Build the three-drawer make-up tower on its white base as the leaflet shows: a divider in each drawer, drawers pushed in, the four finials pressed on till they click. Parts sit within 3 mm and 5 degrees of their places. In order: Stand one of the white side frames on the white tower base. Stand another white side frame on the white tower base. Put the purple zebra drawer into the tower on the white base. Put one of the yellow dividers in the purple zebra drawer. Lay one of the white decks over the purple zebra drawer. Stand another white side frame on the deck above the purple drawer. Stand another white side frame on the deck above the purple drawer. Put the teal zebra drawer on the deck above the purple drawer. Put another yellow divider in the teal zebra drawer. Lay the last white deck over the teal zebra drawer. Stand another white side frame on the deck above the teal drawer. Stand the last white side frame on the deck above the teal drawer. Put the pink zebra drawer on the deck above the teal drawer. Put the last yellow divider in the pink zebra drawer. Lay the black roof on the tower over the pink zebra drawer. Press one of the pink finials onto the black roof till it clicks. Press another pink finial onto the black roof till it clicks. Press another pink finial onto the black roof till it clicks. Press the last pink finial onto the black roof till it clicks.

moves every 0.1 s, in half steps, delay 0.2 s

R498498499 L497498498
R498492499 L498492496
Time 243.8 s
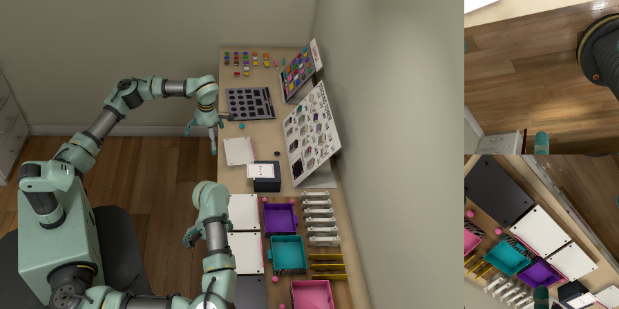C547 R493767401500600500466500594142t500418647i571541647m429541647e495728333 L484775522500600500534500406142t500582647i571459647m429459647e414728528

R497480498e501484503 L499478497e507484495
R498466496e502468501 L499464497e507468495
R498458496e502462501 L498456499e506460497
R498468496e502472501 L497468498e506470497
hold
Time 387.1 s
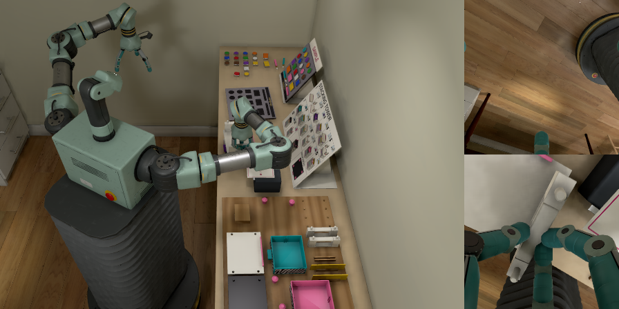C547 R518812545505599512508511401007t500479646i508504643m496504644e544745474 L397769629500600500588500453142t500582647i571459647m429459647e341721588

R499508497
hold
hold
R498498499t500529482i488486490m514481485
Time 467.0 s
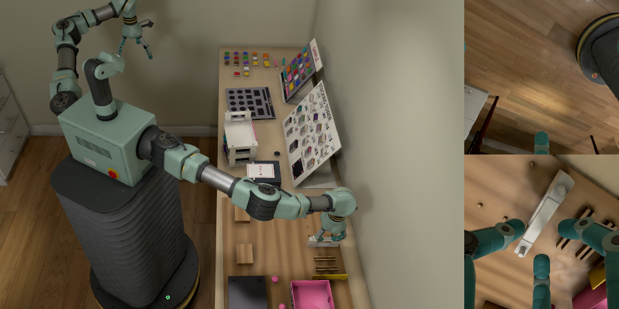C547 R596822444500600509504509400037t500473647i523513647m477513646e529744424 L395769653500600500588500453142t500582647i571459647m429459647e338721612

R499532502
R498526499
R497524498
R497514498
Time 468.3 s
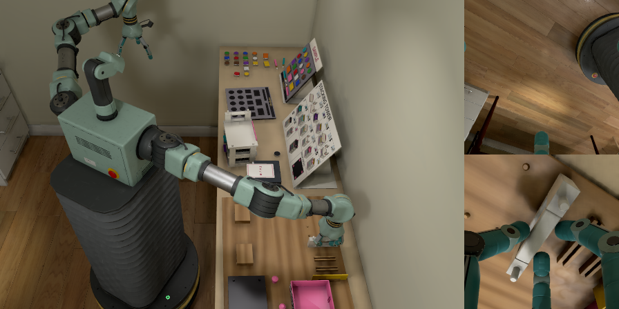C547 R596831444500600509503509400029t500479647i519511647m480512647e531746427 L395769653500600500588500453142t500582647i571459647m429459647e338721612

R497492501t500500499i500500499m505497499
R497484501m506496499
R497468501
R497452498i501500500m505496499
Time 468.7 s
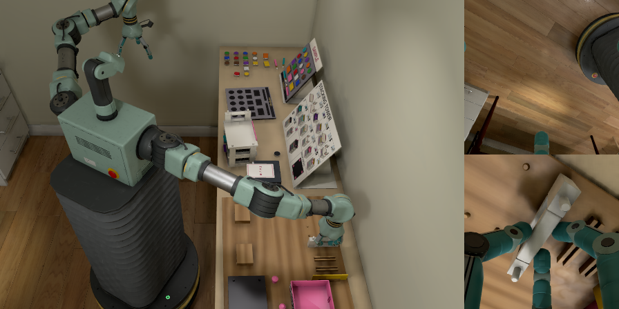C547 R596831444500600509503509400023t500480648i517510647m483510647e531746427 L395769653500600500588500453142t500582647i571459647m429459647e338721612

R497432498t500507497i494496498m507495496
R497412498t500519490i479488488m521487485e490492481
R494404506t500530482i468481475m532480472
R489412515t500532479i470481474m532478469
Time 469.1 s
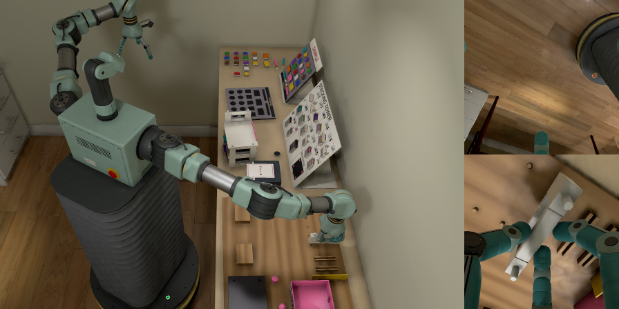C547 R596824444500600509503509400021t500480647i517510646m487508647e530745425 L395769653500600500588500453142t500582647i571459647m429459647e338721612

R481434526t500532479i478483481m524478476
R474460533i479484483m522478478
R476480530t500533478i479483483
R484490521i480483483m521477478
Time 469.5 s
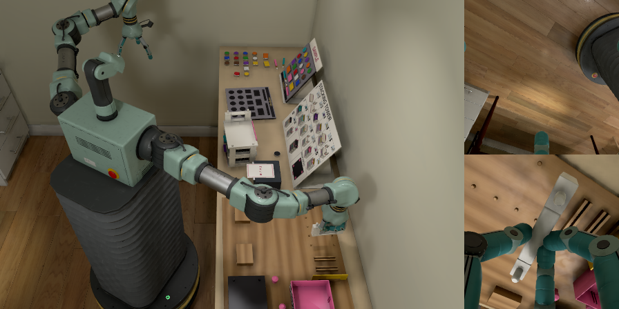C547 R595809447500600509503509400008t500482646i507506641m497507642e527743421 L395769653500600500588500453142t500582647i571459647m429459647e338721612

hold
Rt500532479i480482482m521476477
hold
Ri481482483m520476478
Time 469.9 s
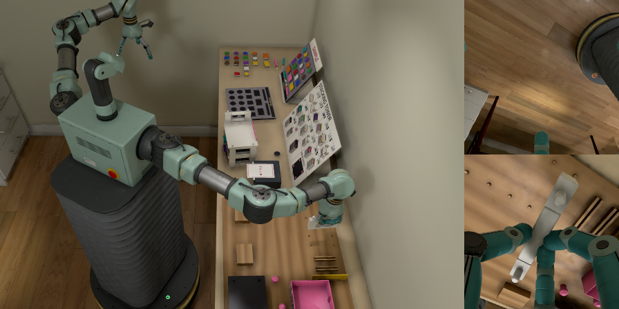C547 R592807451500600508503508400008t500482646i507506641m496507642e526742420 L395769653500600500588500453142t500582647i571459647m429459647e338721612

R490496510
R473492531m519475478
R453486558503498499500
R433482581t500533478i482482484m518475479e493500489
R421478598504498500500e497504494
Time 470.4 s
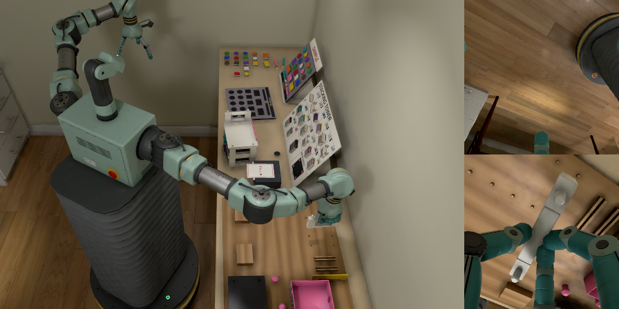C547 R591807453500600509503509400008t500481646i507506641m496507642e526742419 L395769653500600500588500453142t500582647i571459647m429459647e338721612

R416478606e500506500
R415476608503500502500t500533477i484482485m517474479e508508509
R414478610503500502500
R412478609506498501500
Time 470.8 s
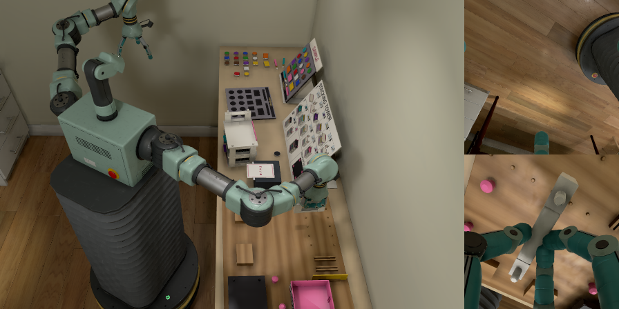C547 R578804469500599510504510401008t500481646i507506641m496506642e524742417 L395768653500600500588500453142t500582647i571459647m429459647e338721612

R412478609t500534477i485483486m516474480
R412478609504498500500
R414478610503498502500i486483487m515473481
R414478610503498502500
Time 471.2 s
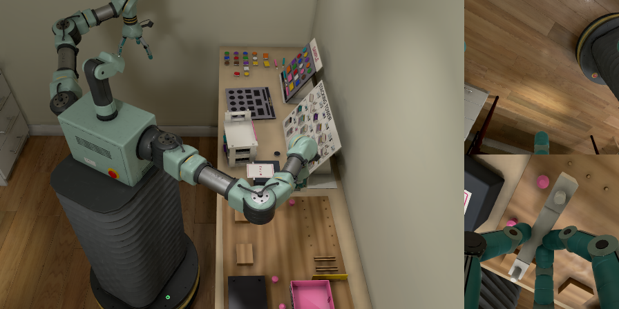C547 R563800488500599512505512401007t500481646i507505641m496506642e527743420 L395769653500600500588500453142t500582647i571459647m429459647e338721612

R414478610505500503500
R412478609t500534476i487483488m514472481
R412478609504500500500
R412478609504498500500
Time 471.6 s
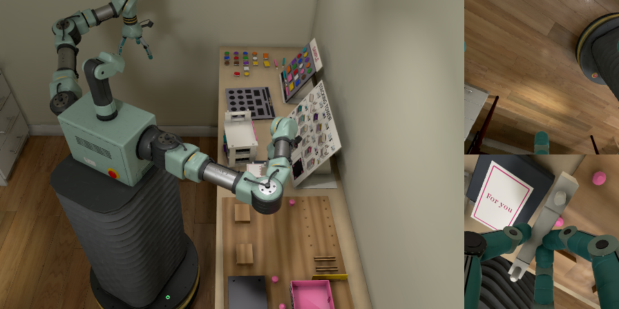C547 R548797508499599514505514401008t500481646i507505641m496506643e533743431 L395769653500600500588500453142t500582647i571459647m429459647e338721612

R414478610t500535475i488482488m513472481e538502614 Le506500501
R416480606504498500500
R418480603504498500500
R429488588i489482489m513473482
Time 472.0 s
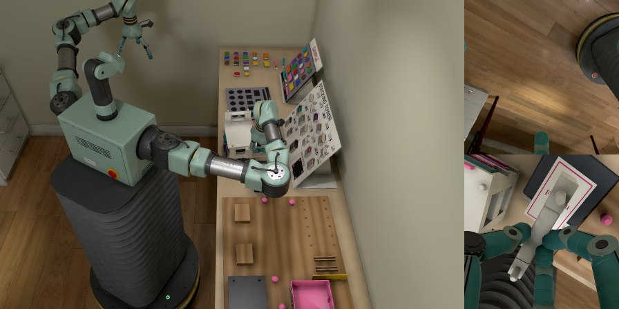C547 R533794527498599516506517402007t500481646i507505642m496506643e540745448 L395769653500600500588500453142t500582647i571459647m429459647e338721612

R444502565
R465510540502500501500
R483508518i490481489
hold
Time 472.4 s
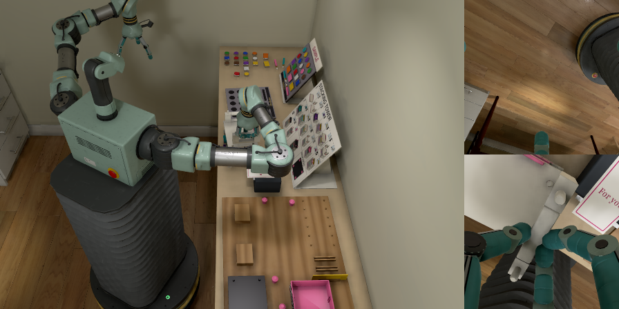C547 R521792544498598518507518402008t500481646i508505642m496506643e544745467 L395769653500600500588500453142t500582647i571459647m429459647e338721612

Rt500536474m512474483
hold
hold
Ri491480489
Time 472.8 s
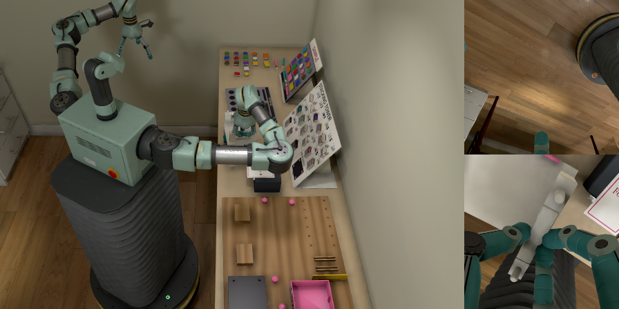C547 R519793546498598519506519402008t500480646i508505642m496505643e544745470 L395769653500600500588500453142t500582647i571459647m429459647e338721612

hold
R499498497m511474484
hold
R499498497
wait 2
R499508497504500498500
R500518496505500496500
R499520495
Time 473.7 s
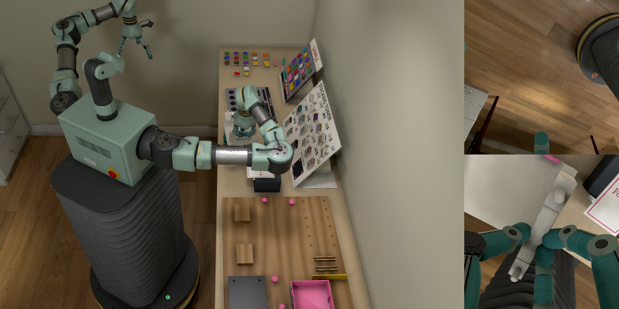C547 R519794546498598519506519402008t500480646i508505642m496506643e544745470 L395769653500600500588500453142t500582647i571459647m429459647e338721612

R498518496503500499500t500537473
R497514498
R498514499
R498514499
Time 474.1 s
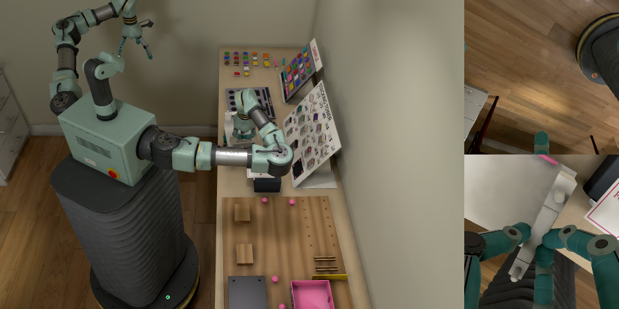C547 R519797546500598521507521402008t500480646i508505642m496506643e544747468 L395769653500600500588500453142t500582647i571459647m429459647e338721612

R499512497i492480490m510475485
R498510496
hold
hold
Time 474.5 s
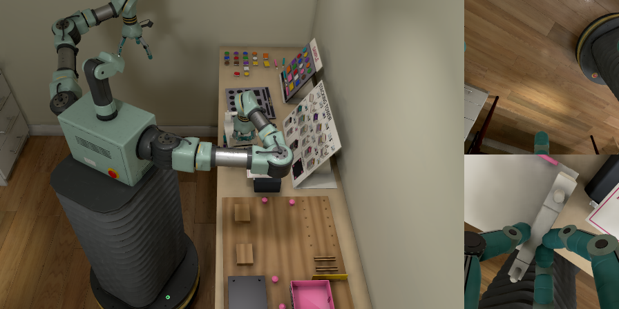C547 R519799546500598522507522403008t500480646i508505642m496505643e544748468 L394769653500600500588500453142t500582647i571459647m429459647e338721612

R499492497
R499476497
R498464499497500498500
R497462498496500495500
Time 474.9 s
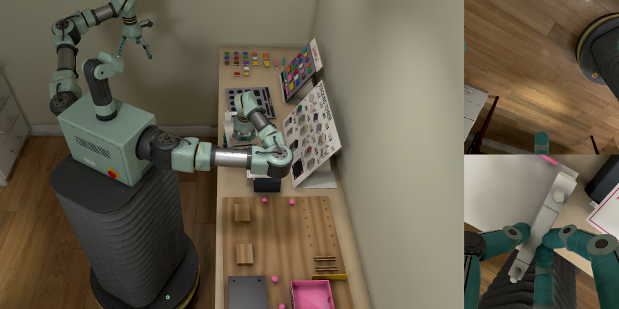C547 R519799546500598522507522403008t500480646i508504642m496505642e544748467 L394769653500600500588500453142t500582647i571459647m429459647e338721612

R495474497
R497486498
hold
hold
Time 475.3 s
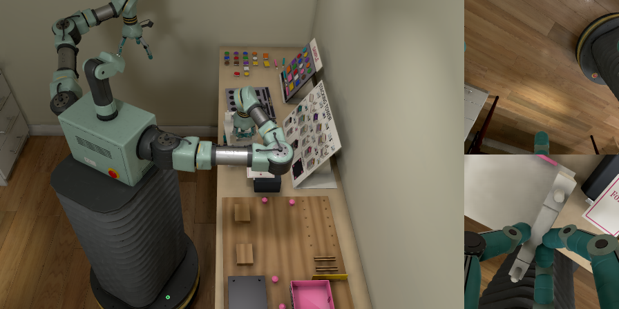C547 R519794546501598520507519402008t500480646i508505642m496506643e544746469 L395769653500600500588500453142t500582647i571459647m429459647e338721612

hold
R498508499496502500500
R500518500493502500500
R500522500
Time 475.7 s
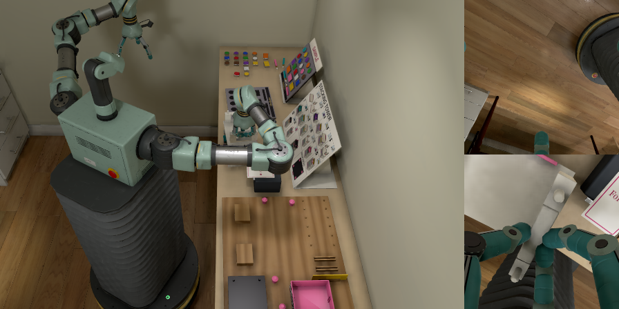C547 R519794546501598519507519402008t500480646i508505642m496506643e544745470 L395769653500600500588500453142t500582647i571459647m429459647e338721612

R500518500
R498516499i491480489
R498514496
R498514496
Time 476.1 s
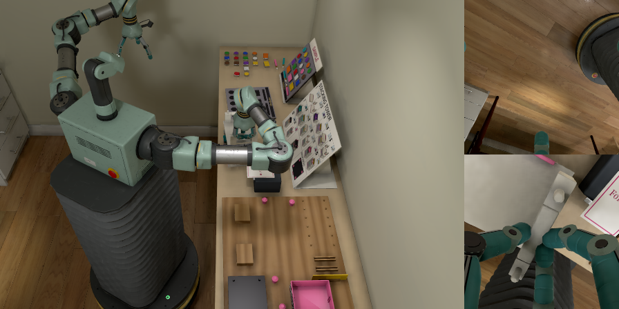C547 R519797546501599516506516401008t500480646i508505642m496506643e544747471 L395769653500600500588500453142t500582647i571459647m429459647e338721612

R499512497
R498508499
hold
hold
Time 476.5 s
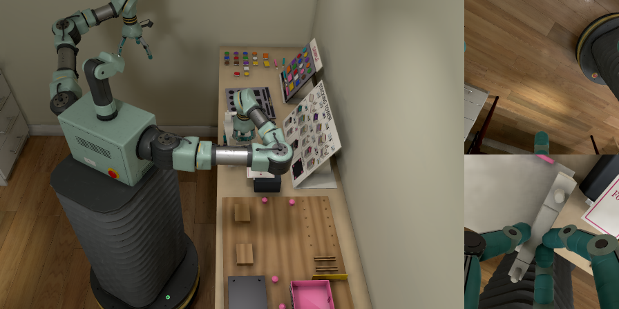C547 R519800546501599516506516401008t500480646i508505642m496506643e544748471 L395769653500600500588500453142t500582647i571459647m429459647e338721612

hold
Rt500521489i493491495m505486494
Rt500501500i499500500m501500500
R498496499t500498500i501501500m499501500
R498494499t500498500i503501500m498501500
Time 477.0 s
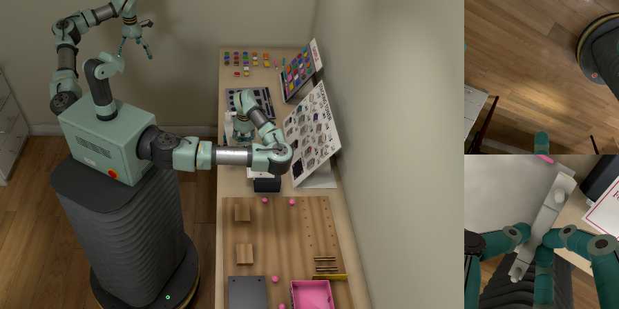C547 R519801546501599516506516401008t500480646i508505642m496506643e544748471 L394769653500600500588500453142t500582647i571459647m429459647e338721612

R498488499t500497499i504501500m497501499
R499480497t500493499i509504501m487505501
R499464497t500483499i518510503m473512502
R500450496t500477500i524514503m470514503
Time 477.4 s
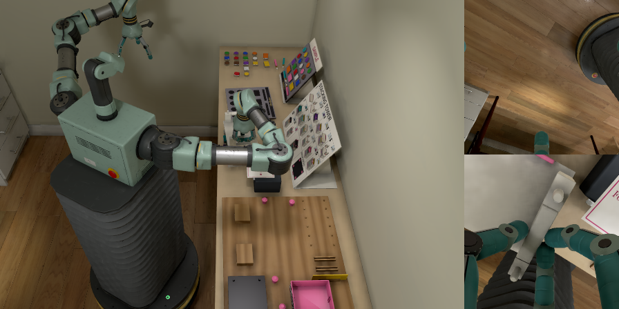C547 R519800546501599516506516401014t500476647i510507643m495508643e544748471 L395769653500600500588500453142t500582647i571459647m429459647e338721612

R504438489499500502500t500475500i528516502m471515502
R508436474497500501500i522512501m480510501
R520456449t500492500
R531482426i506504500m494503500
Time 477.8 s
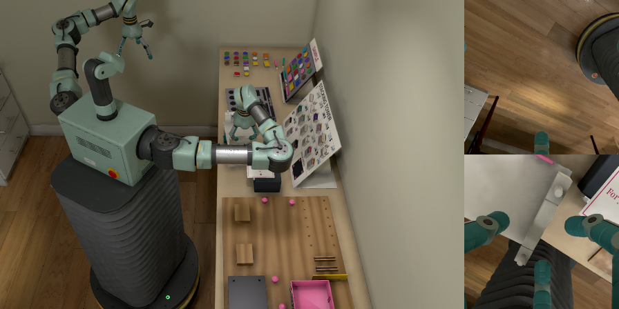C547 R519793545501599516506516401067t500454646i533519646m466521646e544745471 L395769653500600500588500453142t500582647i571459647m429459647e338721612

R541506401496500500500
R548518387
R550524381495500501500
R551526379495500501500
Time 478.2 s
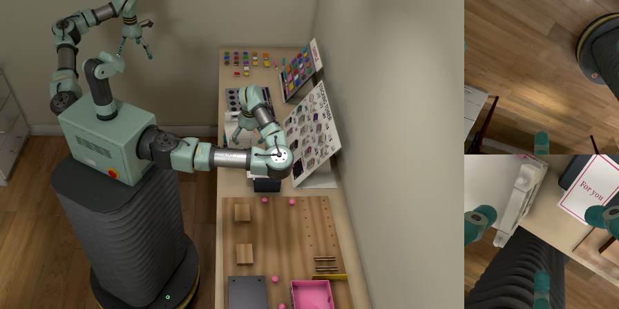C547 R524788534501599515506515401091t500446646i546527646m454527646e543743459 L394769653500600500588500453142t500582647i571459647m429459647e338721612

R550526381
R551526379496500500500
R551526379496500500500
R551524379494500499500e444500408
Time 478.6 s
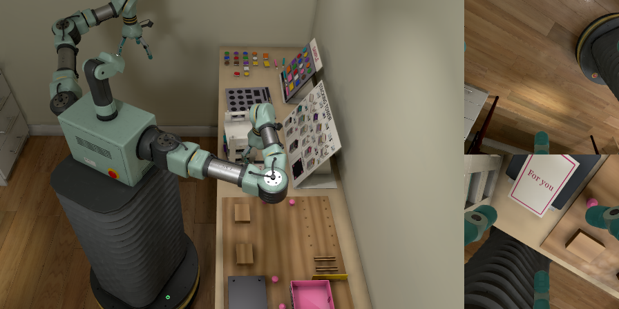C547 R534793513500599512506512401091t500446646i546527646m454527646e536744436 L395769653500600500588500453142t500582647i571459647m429459647e338721612

R550524381e441500418
R550524381496498500500e442498428
R550526381496498500500e444496436
R550526381496500500500
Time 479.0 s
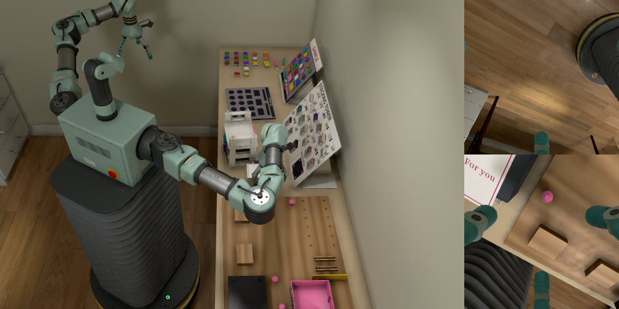C547 R543798492500600509506509401091t500446646i546527646m454527646e525744418 L395769653500600500588500453142t500582647i571459647m429459647e338721612

R550524381494500499500
R550524381
R550524381494500499500e462492466
R550524381e470494476
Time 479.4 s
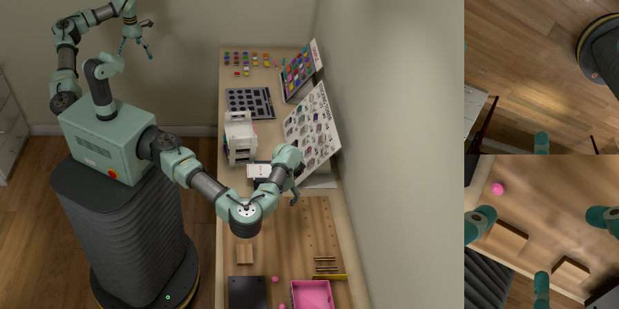C547 R552803471500600507507507400091t500446646i546527646m454527646e515742407 L395769653500600500588500453142t500582647i571459647m429459647e338721612

R550524381496500500500e478496483
R551526379496500500500e485496489
R550524381494500499500e489502491
R550524381
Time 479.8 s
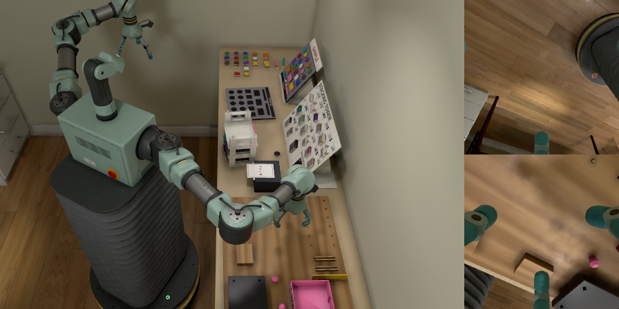C547 R562808450500600504507504400091t500446646i546527646m454527646e509741402 L395769653500600500588500453142t500582647i571459647m429459647e338721612

R548522384496500500500
R545524390496498500500
R538518409
R528512431497500498500
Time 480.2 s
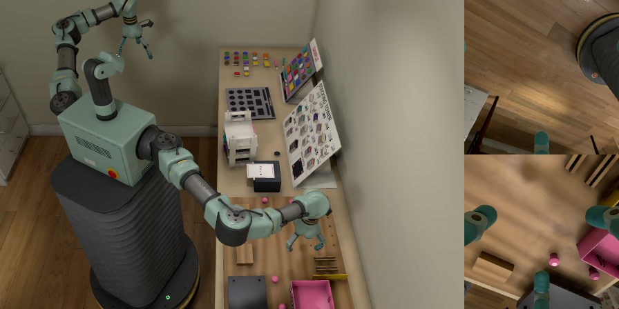C547 R571813429499600502507502400091t500446646i546527646m454527646e508741401 L395768653500600500588500453142t500582647i571459647m429459647e339721612

R516504461497500498500
hold
hold
hold
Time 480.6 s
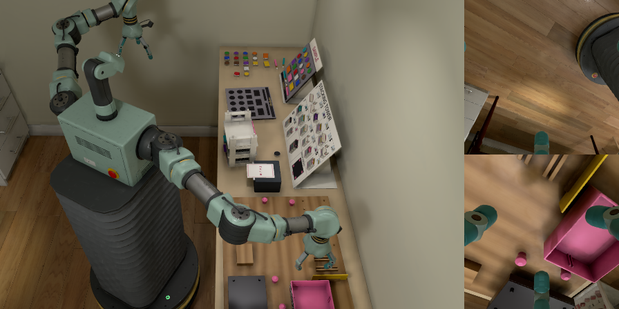C547 R577816416499600500508500400091t500446646i546527646m454527646e510741403 L395769653500600500588500453142t500582647i571459647m429459647e338721612

hold
hold
R497498498 B496498500
B486492500
B472485500
